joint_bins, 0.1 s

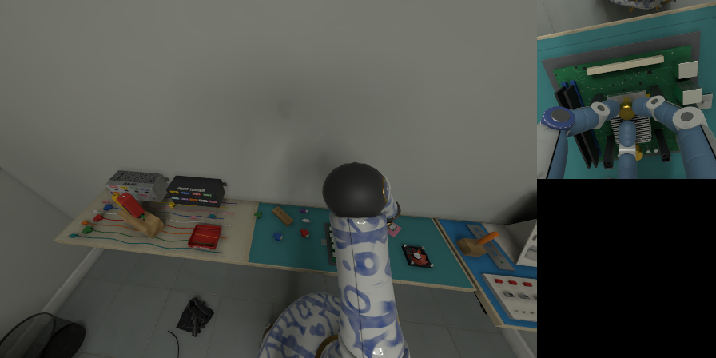R joints -44 40 -53 121 49 44 -110, 446 3 61, 0 0 -100, 36 93 0, 16, tips 0 -17 145, 15 7 146, -12 8 145. Torso joints 579. Base. Head 25 45. Camera 14 185 754, 64 30 -71, 42 -91 0

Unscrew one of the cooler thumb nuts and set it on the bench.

123 134 120 128 136 134 166 32 128 127 129 129 130 128 126 128 129 128 128 128 128 128 128
